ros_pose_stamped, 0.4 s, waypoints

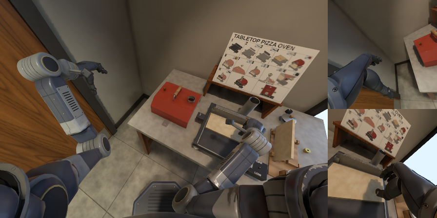R 408 -410 180, 25 -15 -96, 68 -68 28, 35, tips 15 21 125, 21 71 125, 4 71 125, -12 72 122, -28 73 109. L 550 296 376, 20 -4 -98, -96 17 -21, 96, tips 15 12 123, 21 -106 124, 4 -106 125, -13 -107 122, -28 -104 102. Base. Head 0 53. Camera 107 1 763, 59 0 -80, 0 -100 0
right_pose: {position: {x: 0.4078, y: -0.4101, z: 0.1800}, orientation: {x: 0.912, y: 0.383, z: 0.086, w: 0.117}}
right_gripper: {position: 0.0353}
right_thumb: {thumb_x: 0.0150, thumb_y: 0.0210, thumb_z: 0.1245}
right_index: {index_x: 0.0213, index_y: 0.0713, index_z: 0.1255}
right_middle: {middle_x: 0.0040, middle_y: 0.0714, middle_z: 0.1252}
right_ring: {ring_x: -0.0124, ring_y: 0.0718, ring_z: 0.1218}
right_little: {little_x: -0.0277, little_y: 0.0734, little_z: 0.1093}
left_pose: {position: {x: 0.5497, y: 0.2959, z: 0.3760}, orientation: {x: -0.640, y: 0.761, z: -0.080, w: 0.067}}
left_gripper: {position: 0.0960}
left_thumb: {thumb_x: 0.0150, thumb_y: 0.0120, thumb_z: 0.1231}
left_index: {index_x: 0.0211, index_y: -0.1057, index_z: 0.1242}
left_middle: {middle_x: 0.0040, middle_y: -0.1062, middle_z: 0.1253}
left_ring: {ring_x: -0.0125, ring_y: -0.1069, ring_z: 0.1215}
left_little: {little_x: -0.0281, little_y: -0.1044, little_z: 0.1022}
base: {forward: 0.0000, left: 0.0000, turn_left: 0.000}
head: {pan: 0.001, tilt: 0.932}

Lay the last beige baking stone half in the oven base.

right_pose: {position: {x: 0.3943, y: -0.5266, z: 0.1715}, orientation: {x: 0.983, y: 0.156, z: 0.079, w: 0.063}}
right_gripper: {position: 0.0342}
right_thumb: {thumb_x: 0.0149, thumb_y: 0.0222, thumb_z: 0.1245}
right_little: {little_x: -0.0277, little_y: 0.0736, little_z: 0.1093}
left_pose: {position: {x: 0.5490, y: 0.2948, z: 0.3762}, orientation: {x: -0.640, y: 0.761, z: -0.080, w: 0.067}}
base: {forward: -0.0001, left: 0.0000, turn_left: 0.000}
head: {pan: 0.003, tilt: 0.931}
